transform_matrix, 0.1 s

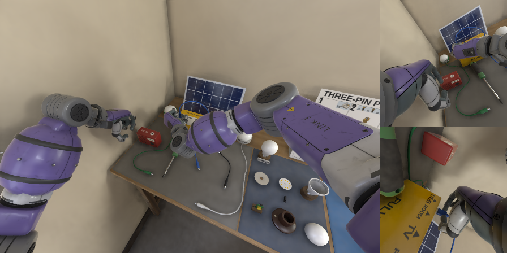R 641 -125 126, 77 -62 -15, 63 78 -1, 4, tips 16 33 106, 19 59 108, 6 45 63, -10 43 56. L 538 87 163, -4 -8 -100, -86 51 0, 11, tips 17 -29 107, 17 -65 108, 6 -43 74, -10 -40 66. Base. Camera 134 -22 575, 66 -19 -72, -28 -96 0
right matrix: -0.121 0.627 0.770 0.641 0.085 0.779 -0.621 -0.125 -0.989 -0.010 -0.148 0.126; gripper: 0.004; thumb: 0.016 0.033 0.106; index: 0.019 0.059 0.108; middle: 0.006 0.045 0.063; ring: -0.010 0.043 0.056
left matrix: -0.509 -0.860 -0.041 0.538 -0.856 0.511 -0.076 0.087 0.087 -0.003 -0.996 0.163; gripper: 0.011; thumb: 0.017 -0.029 0.107; index: 0.017 -0.065 0.108; middle: 0.006 -0.043 0.074; ring: -0.010 -0.040 0.066
base: 0.000 0.000 0.000

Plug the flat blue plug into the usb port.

right matrix: -0.128 0.627 0.768 0.640 0.084 0.779 -0.622 -0.126 -0.988 -0.015 -0.153 0.116; gripper: 0.000; thumb: 0.020 0.053 0.095; index: 0.022 0.040 0.095
left matrix: -0.509 -0.860 -0.042 0.538 -0.856 0.511 -0.076 0.087 0.087 -0.003 -0.996 0.163; thumb: 0.017 -0.028 0.106; middle: 0.006 -0.044 0.075; ring: -0.010 -0.041 0.066
